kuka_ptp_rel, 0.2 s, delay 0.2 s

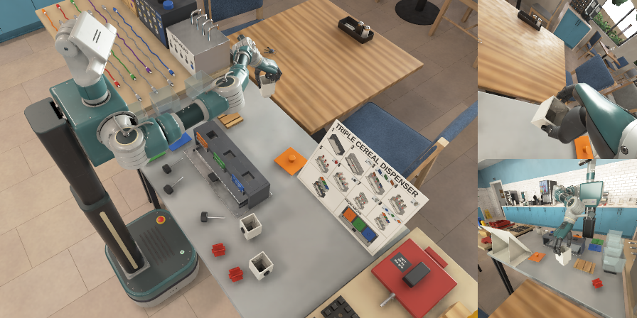R joints 91 1 -107 50 65 -66 79, 733 45 208, 0 0 -100, 94 -33 0, 52, tips 15 17 124, 23 85 126, 6 84 125, -10 43 56, -22 42 51. Torso joints 725. Base. Camera -67 -862 1320, 34 47 -82, 81 -59 0

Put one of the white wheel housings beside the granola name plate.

PTP_REL {A1 -0.01, A2 -0.07, A3 0.25, A4 -0.07, A5 -0.11, A6 -0.18, A7 -0.10}
GRIP(37.0)
SET_torso({t1 18.8})
